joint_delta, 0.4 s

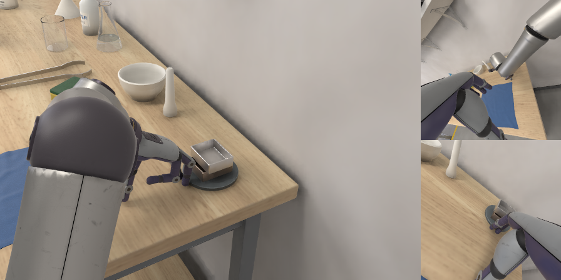R joints -8 36 99 -69 57 112, 600 -301 18, -2 3 -100, 50 -87 -4, 106, tips 16 -12 136, 28 115 137, 6 116 137, -11 31 88. L joints -55 13 94 -30 58 32, 391 -28 286, 0 0 -100, -86 50 0, 106, tips 17 12 136, 28 -115 137, 6 -116 138, -18 -116 134. Camera -70 -374 606, 82 -4 -58, -2 -100 4

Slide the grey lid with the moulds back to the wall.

R512505483500496483500t500500500i500500500m500503499r500500500
